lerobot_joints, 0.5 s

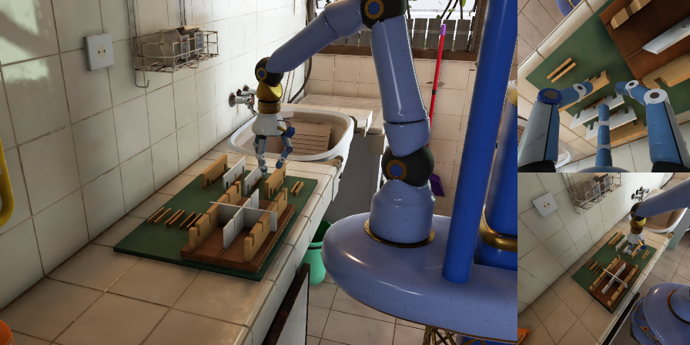R joints 22 10 6 117 -2 53 -40, 421 -110 115, 0 -1 -100, 91 42 0, 37, tips 0 -27 147, 23 14 146, -23 14 146. Torso joints 523. Base. Camera 46 1035 592, 31 -87 -38, -94 -33 0
{"j1.pos": 22.4, "j2.pos": 9.9, "j3.pos": 6.1, "j4.pos": 116.5, "j5.pos": -1.6, "j6.pos": 53.3, "j7.pos": -40.2, "grip.pos": 26, "thumb_x.pos": 0.0, "thumb_y.pos": -26.5, "thumb_z.pos": 146.8, "index_x.pos": 22.5, "index_y.pos": 13.7, "index_z.pos": 146.2, "middle_x.pos": -22.8, "middle_y.pos": 13.6, "middle_z.pos": 146.5, "t1.pos": 523.3, "forward.pos": 0.0, "left.pos": 0.0, "turn_left.pos": 0.0}

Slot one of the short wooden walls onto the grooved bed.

{"j1.pos": 27.9, "j2.pos": 16.3, "j3.pos": 4.6, "j4.pos": 112.6, "j5.pos": -2.2, "j6.pos": 51.1, "j7.pos": -26.0, "grip.pos": 26, "thumb_x.pos": 0.0, "thumb_y.pos": -26.6, "thumb_z.pos": 146.8, "index_x.pos": 23.2, "index_y.pos": 14.0, "index_z.pos": 146.2, "middle_x.pos": -22.5, "middle_y.pos": 13.7, "middle_z.pos": 146.4, "t1.pos": 523.1, "forward.pos": 0.1, "left.pos": 0.0, "turn_left.pos": 0.0}
